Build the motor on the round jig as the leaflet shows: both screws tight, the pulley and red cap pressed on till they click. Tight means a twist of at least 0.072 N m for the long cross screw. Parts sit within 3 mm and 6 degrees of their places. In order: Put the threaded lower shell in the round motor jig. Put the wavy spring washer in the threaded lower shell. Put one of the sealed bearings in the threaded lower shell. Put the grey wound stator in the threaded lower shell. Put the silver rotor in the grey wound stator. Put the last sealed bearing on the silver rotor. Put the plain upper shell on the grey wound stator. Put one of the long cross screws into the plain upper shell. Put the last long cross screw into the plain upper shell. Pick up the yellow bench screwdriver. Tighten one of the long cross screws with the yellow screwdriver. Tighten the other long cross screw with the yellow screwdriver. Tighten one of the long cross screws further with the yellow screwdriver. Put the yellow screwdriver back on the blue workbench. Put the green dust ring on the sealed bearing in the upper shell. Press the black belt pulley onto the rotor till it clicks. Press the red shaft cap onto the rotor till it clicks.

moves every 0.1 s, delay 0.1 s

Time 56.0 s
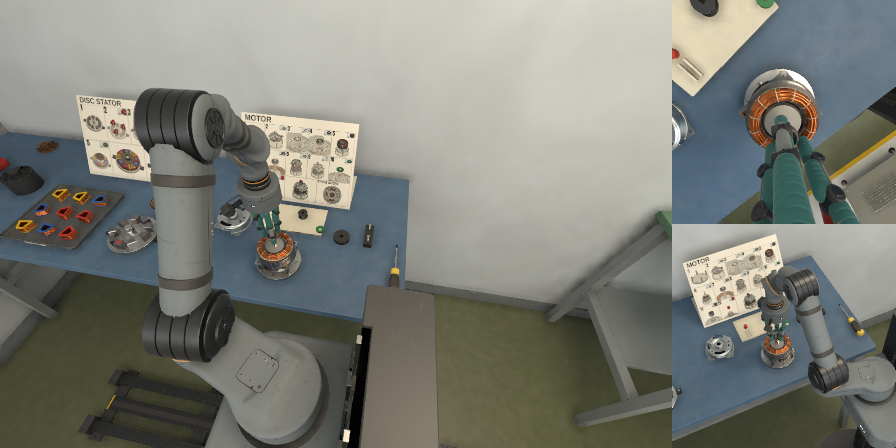C550 R450671380500600500598500481029e444558336

R499510500
R499511500
R499510500
R499507500
hold
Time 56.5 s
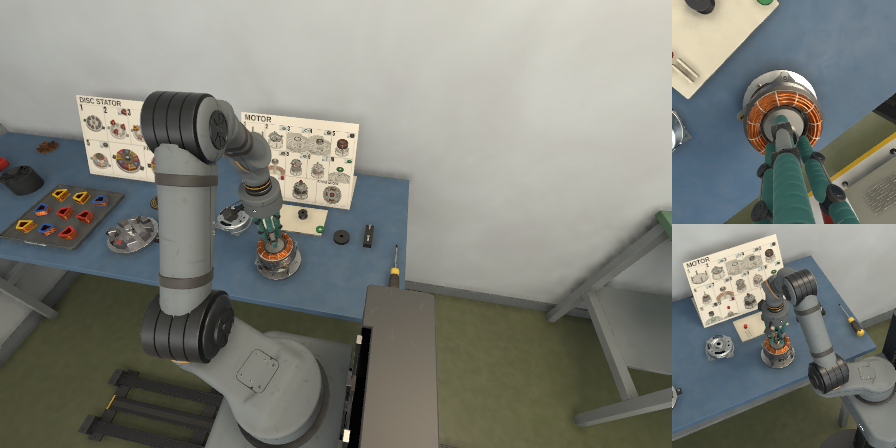C550 R450675380500600500598500481029e444560338

hold
hold
R499500500500500500514
R499500500500500500512
hold
hold
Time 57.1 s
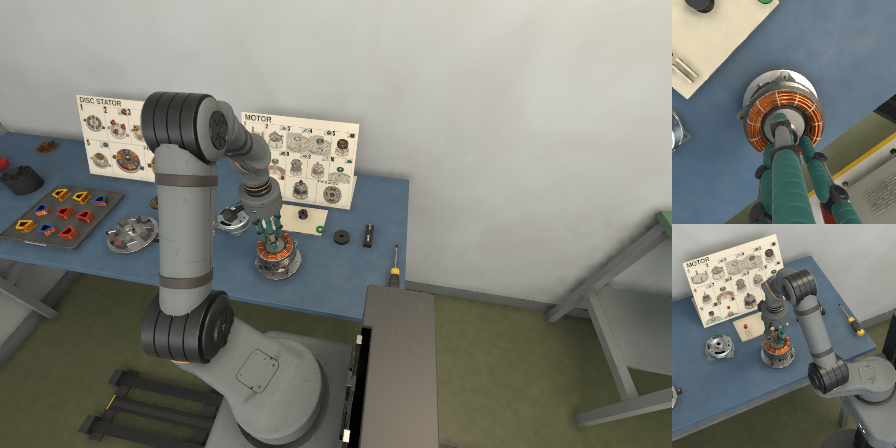C550 R450676380500600500598500481039e444561338

hold
hold
hold
hold
R500487500
R500473500
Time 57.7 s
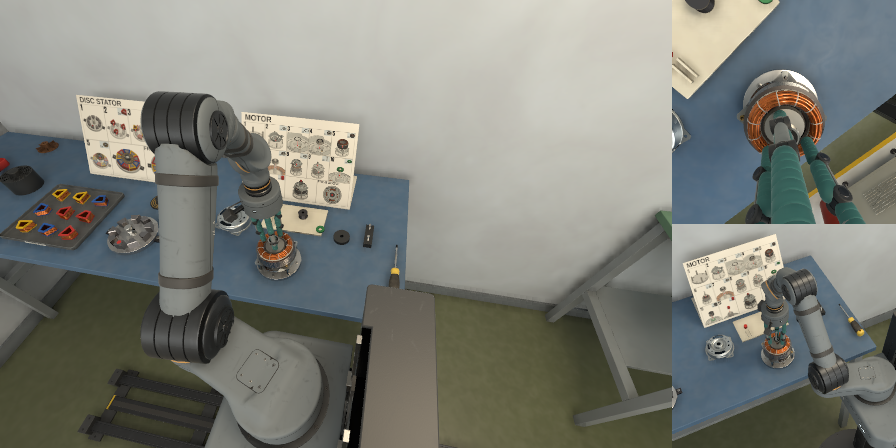C550 R450676380500600500598500481042e444561339

R500463500
R497462502
R484475515
R470493529499501500508
R460507538499502500500
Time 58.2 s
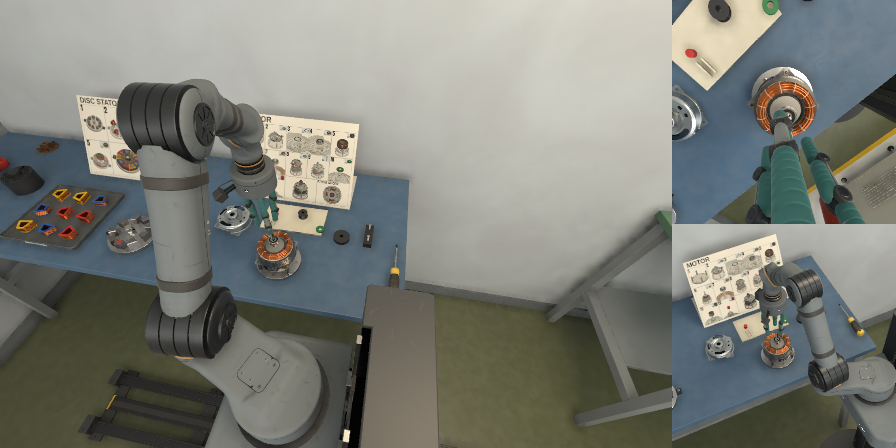C550 R447659383500600501598500481042e442555333

R456516541500503500500
R457520541501503501500
R457523540501503501500
R458526539501503501500
R459529538502503501500
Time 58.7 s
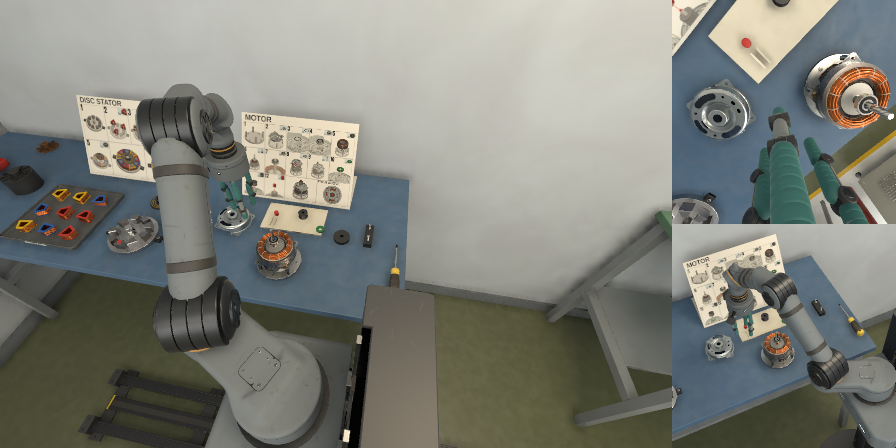C550 R425667405501600499597499476050e432570352

R461532537502503501500
R465534533
R476533524502501501500
R486527515502501502500
R493515507
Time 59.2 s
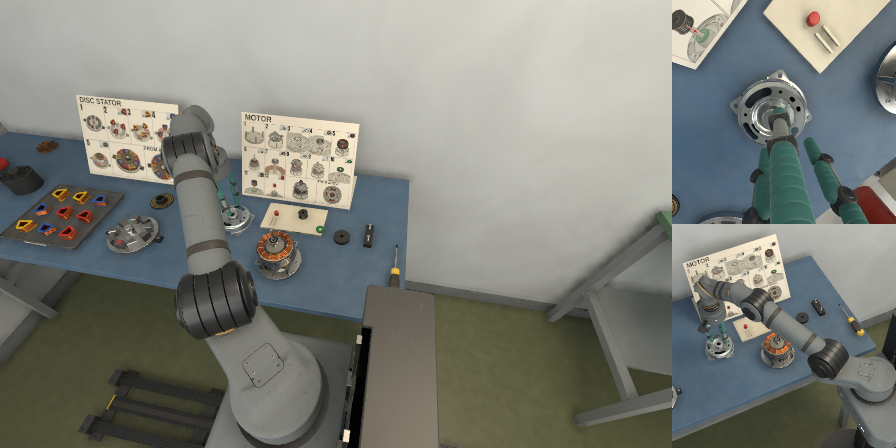C550 R407684422502600499596498472050e424597368

hold
hold
hold
hold
hold
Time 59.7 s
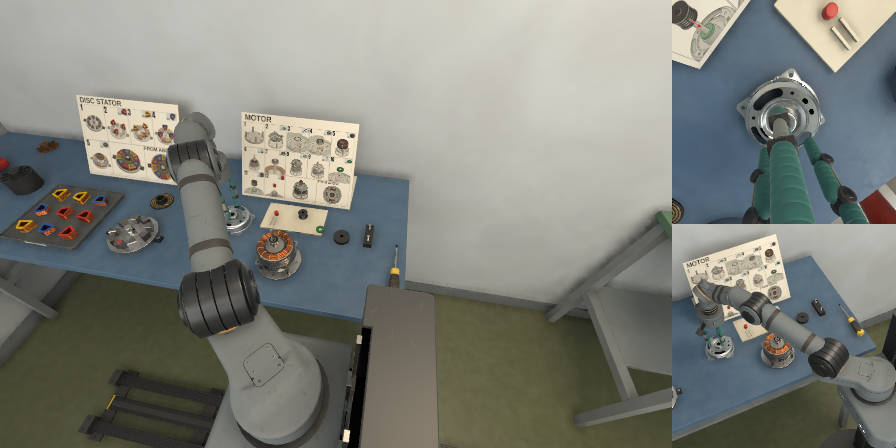C550 R405687424500600500596500472050e424600370

R500500501
hold
hold
hold
R503510500
R505520500
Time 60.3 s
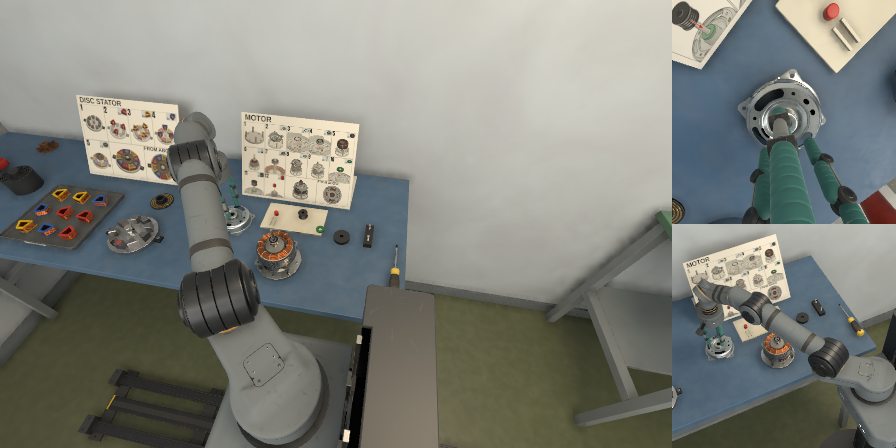C550 R405687424500600500596500472050e424600370

R504520500
R500514500
R500507500
R500502500
hold
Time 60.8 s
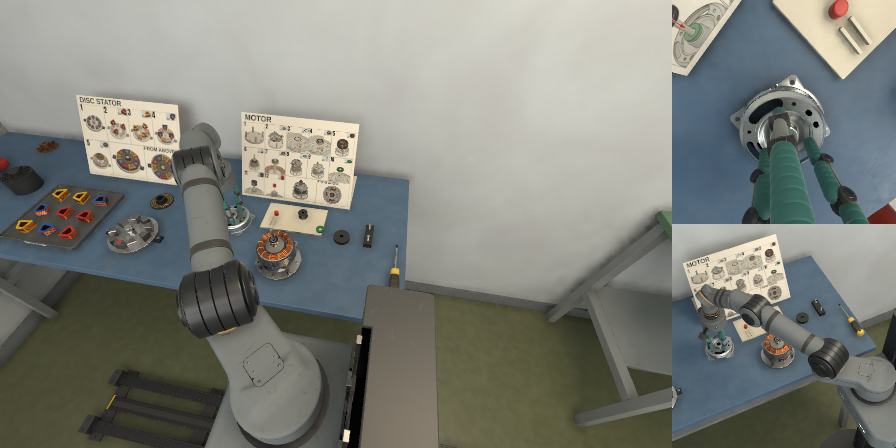C550 R407695424500600500596500472050e424605371

hold
R500502500500500500465
hold
hold
hold
hold
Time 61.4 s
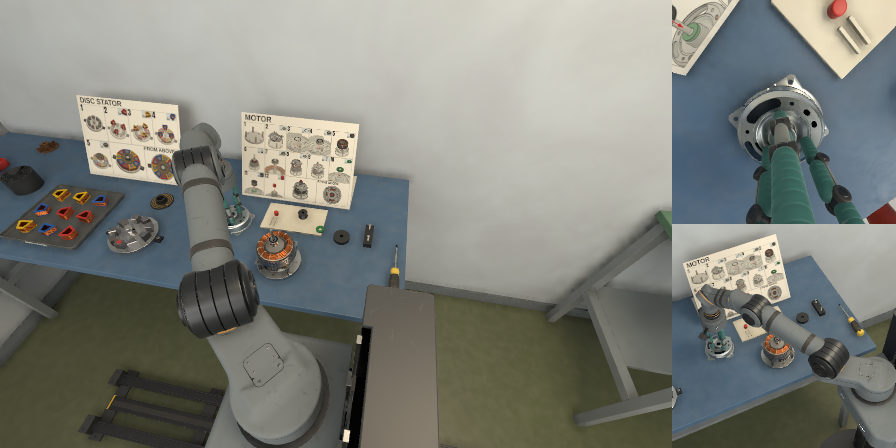C550 R407695424500600500596500472040e424605371

hold
hold
R500502501500500500500
R500502501
hold
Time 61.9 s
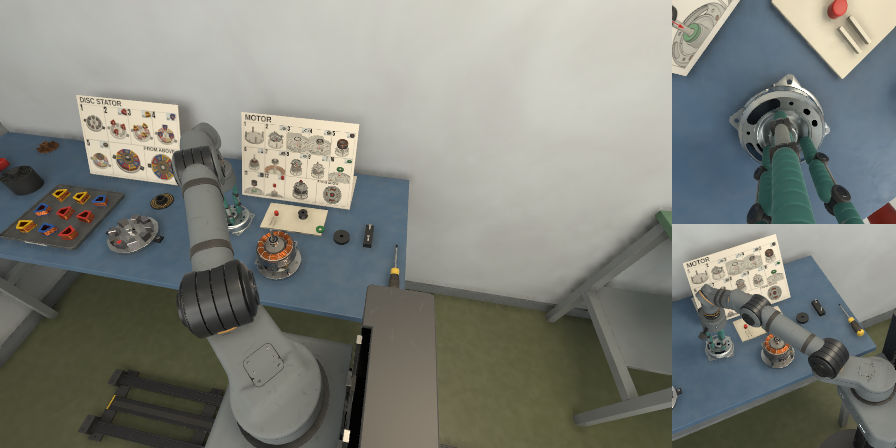C550 R407695424500600500596500471038e424605371

hold
R501486499
R503469497500498500500
R508452492500497500500
R516446484500496499500
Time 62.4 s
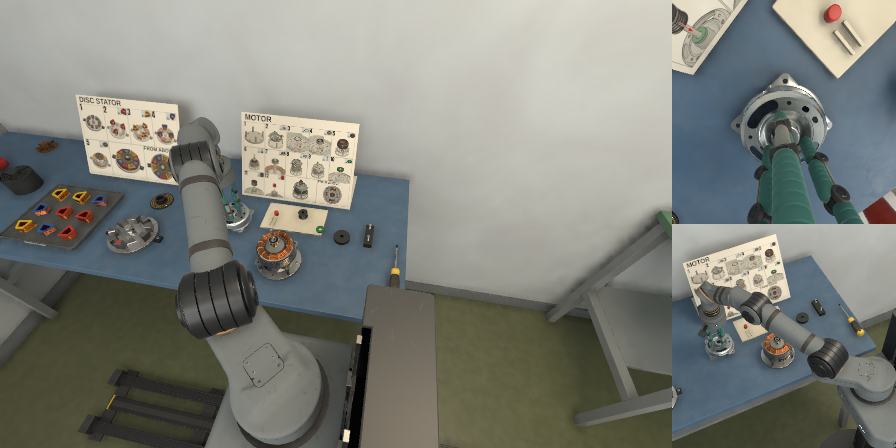C551 R408689423500600500596500472037e425599369

R524447477500495499500
R530452471499495499500
R535459466498494499500
R538465463498494499500
R541471461498494499500
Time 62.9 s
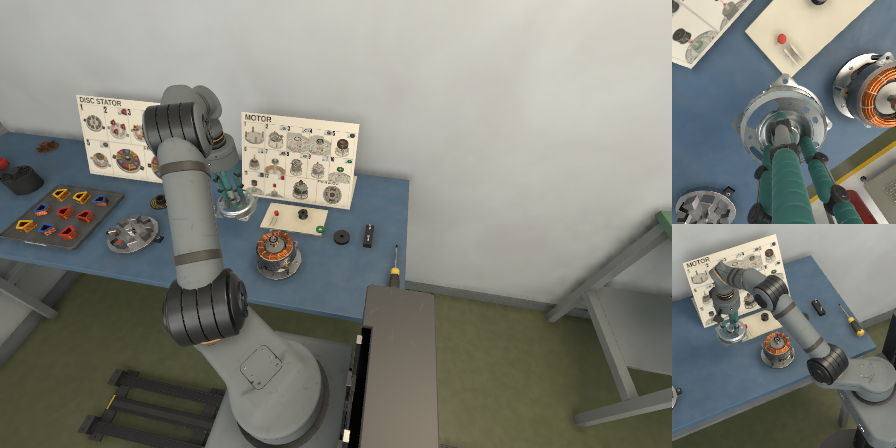C550 R421663411500600502598501482037e431571354

R542476459498494499500
R543481458498494499500
R544487458499495499500
R537500464498497499500
R528513472498498499500
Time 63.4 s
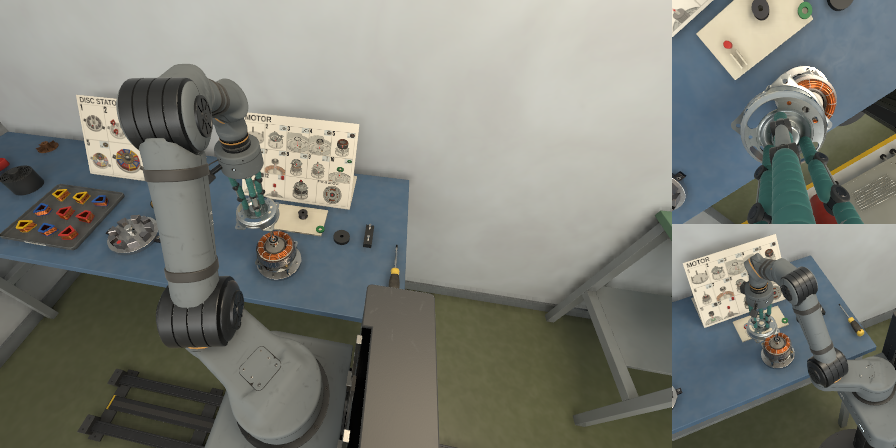C550 R443651388499600502600501492037e442553333

R516526485
R505533495
R501532499
R500527500
R500515500
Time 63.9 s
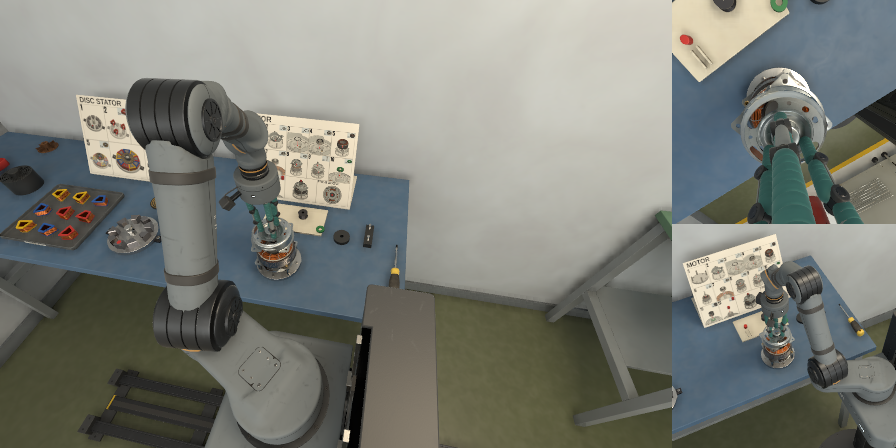C550 R451665380500600500600500494037e445555334

R500504500
hold
hold
R501502501500502500500
R501506501499505500500
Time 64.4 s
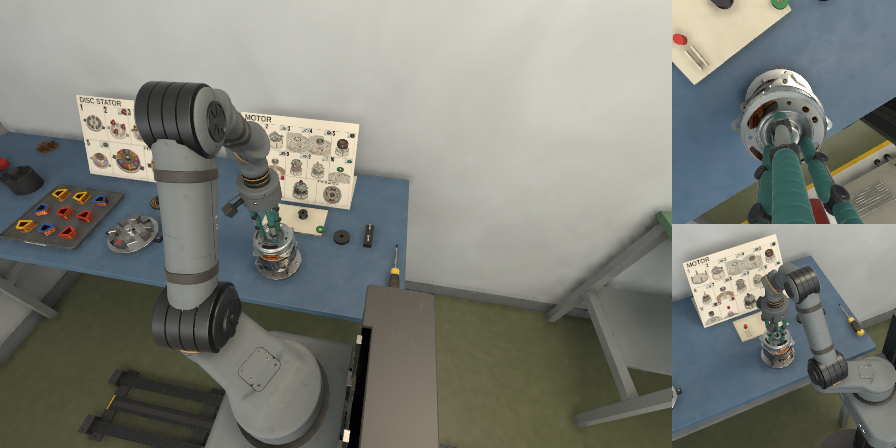C550 R451669380500600500600500494037e445556336

R501508501
R500507501
R500504500
hold
hold
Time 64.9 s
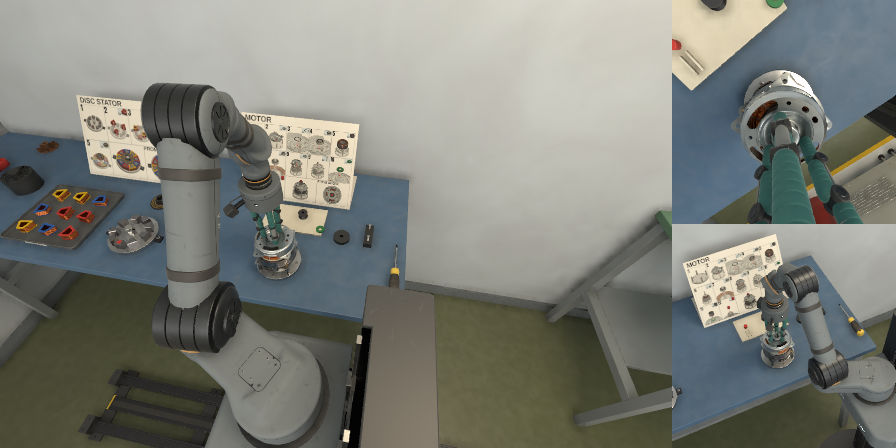C550 R451671381500600499599500490037e445558339

R499501499500500500500
R498499498
R498501497
R499503498
R500504499
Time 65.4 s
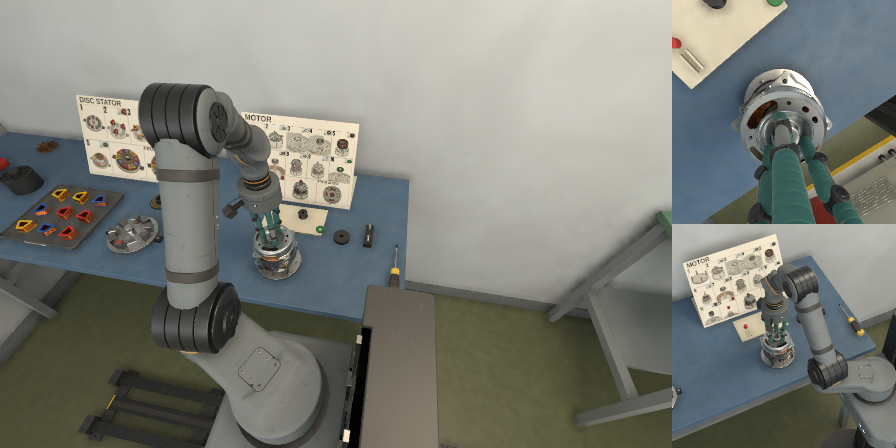C550 R450671380500600499599500490037e445557338

hold
R499503500500500501500
hold
hold
R500502499
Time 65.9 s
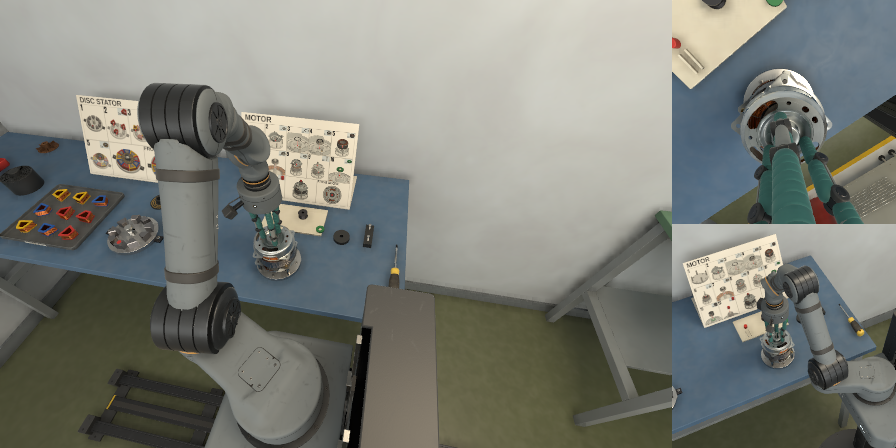C550 R450671380500600500599500490037e445557338

R501499499
R501500498
R501503499
R501503499
hold
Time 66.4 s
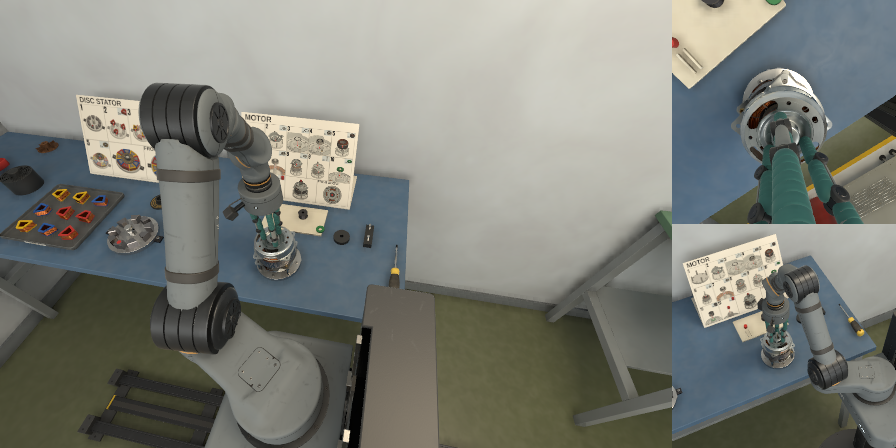C550 R451672379500600500599500490037e445557338

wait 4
R500499499
hold
hold
R500500500
R500504500
R500508500
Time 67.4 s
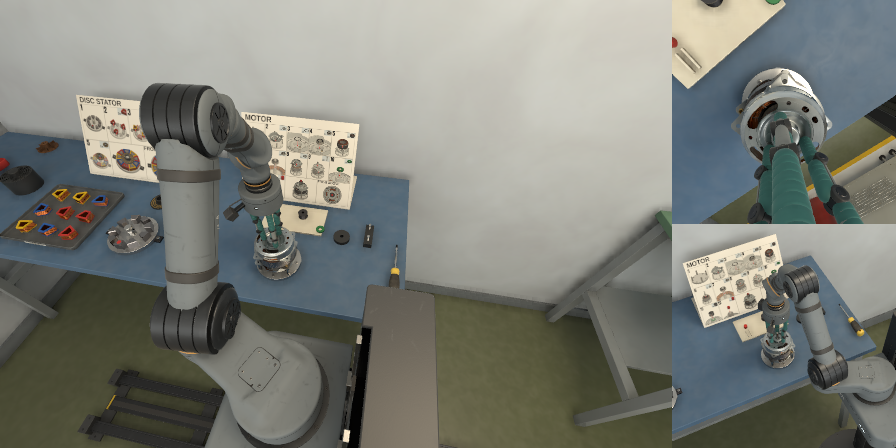C550 R451673379500600500599500490037e445558338

R500506499
hold
hold
R501501499499500500514
R501501499499500500511
hold
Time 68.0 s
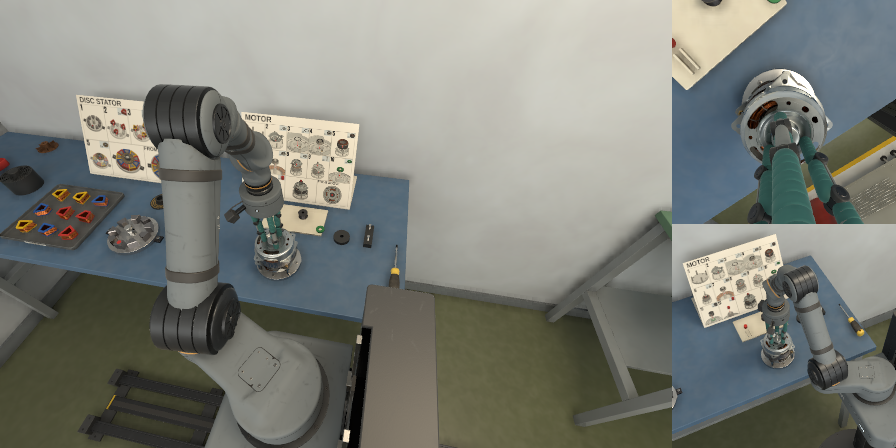C550 R451674379499600500599501490037e446559339

R500501499
hold
hold
R500501500500500500500
hold
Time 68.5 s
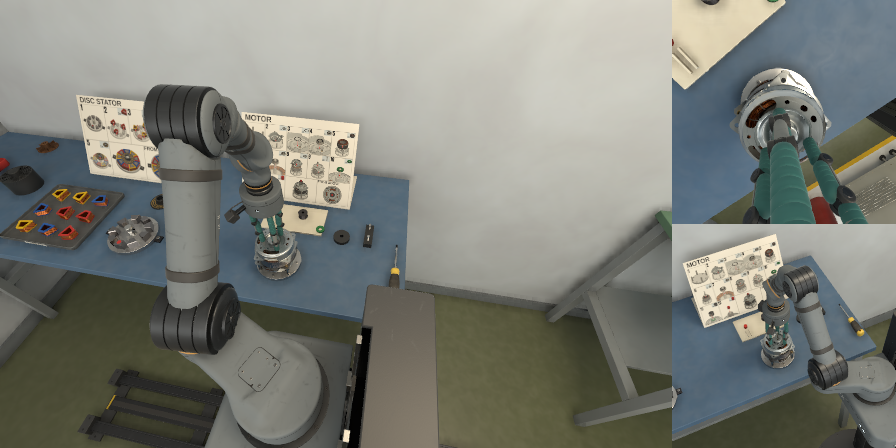C550 R451674379500600499599500490048e446559339

hold
R500501501
R500501502
hold
R500501502
hold
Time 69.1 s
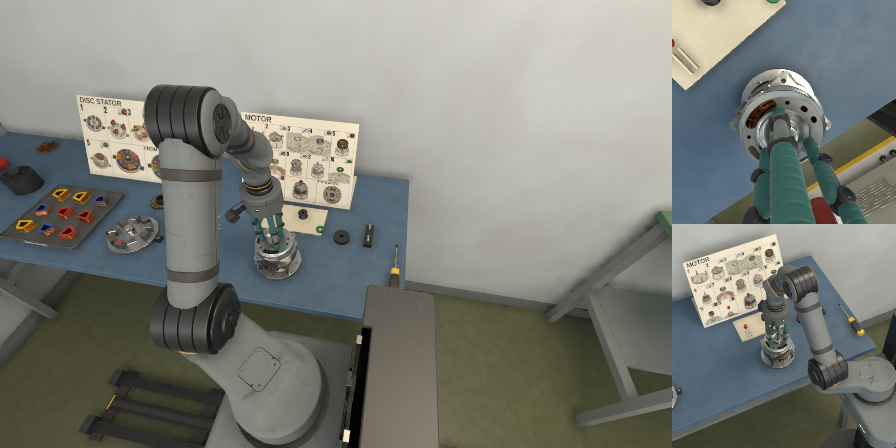C550 R451674380500600499599500490048e446559339

R500501501500500500490
R500501500500500500467
hold
hold
hold
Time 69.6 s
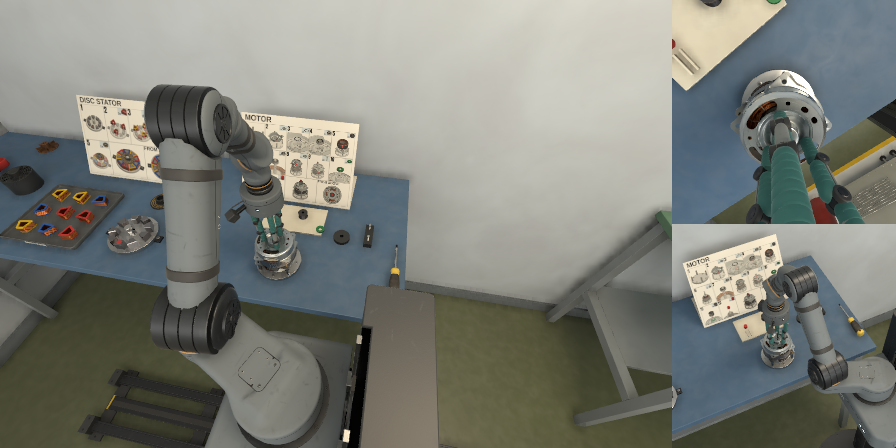C550 R451674380500600499599500490038e446559339

hold
hold
hold
R500500500500501500500
R500499500500503500500
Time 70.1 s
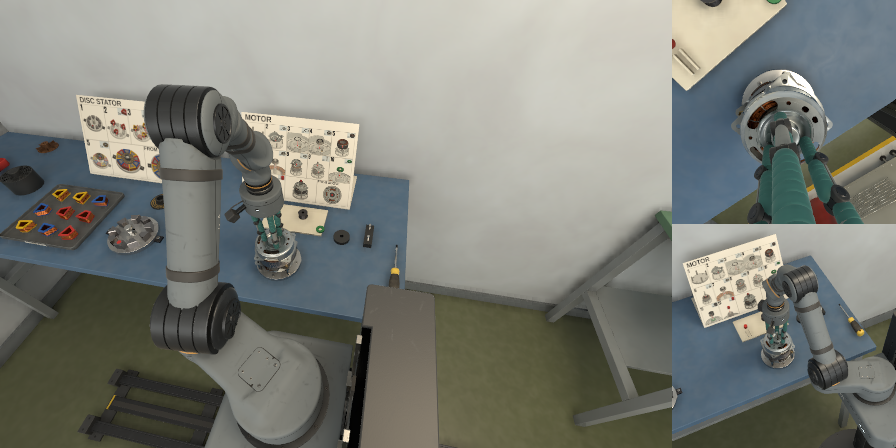C550 R451674380500600499599500490037e446559339

R500499500500505500500
R501499500500506500500
R501500500500506500500
R500501500500505500500
R500502499
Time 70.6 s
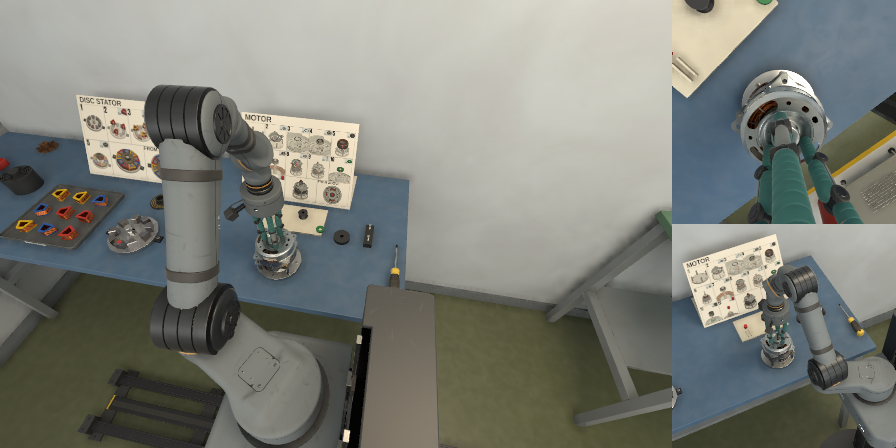C550 R451674380499600500598500481037e446559339

hold
hold
R500502500500501500500
hold
hold
R500502500500501500515
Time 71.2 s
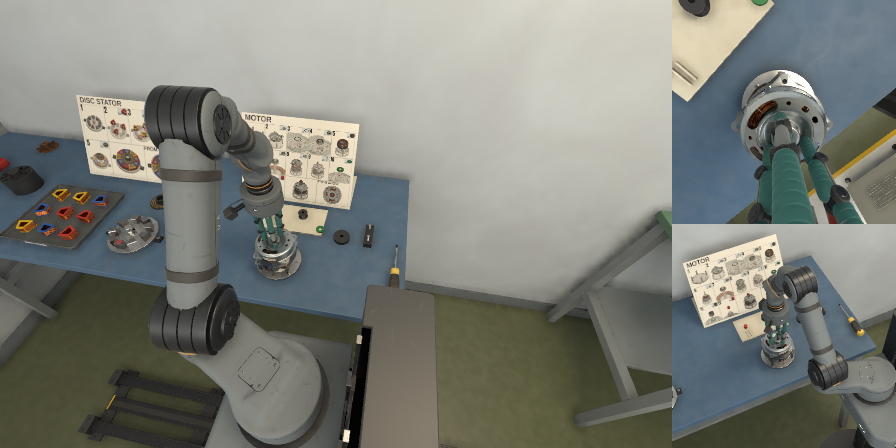C550 R451674380500600500598500478037e446559340

R500502500500501500511
R500502500500500500500
R500502499
hold
hold
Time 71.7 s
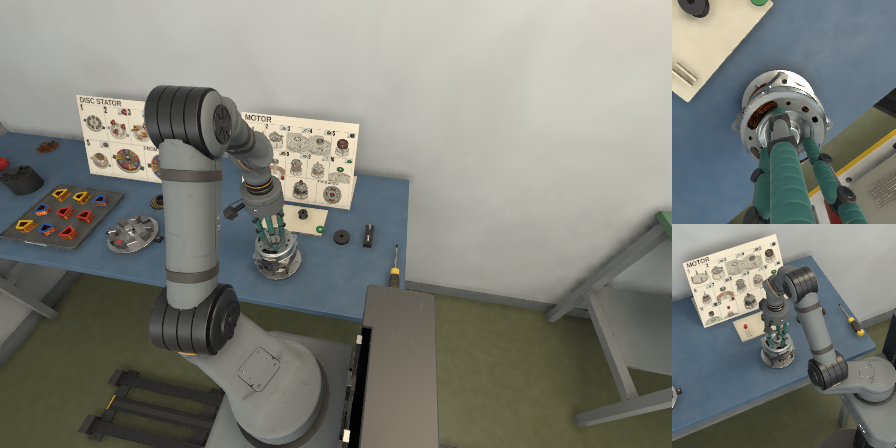C550 R451674380500600500597500477048e446559339

R500490500
R500476500
R500465500
R504463501
R520474506499504500500
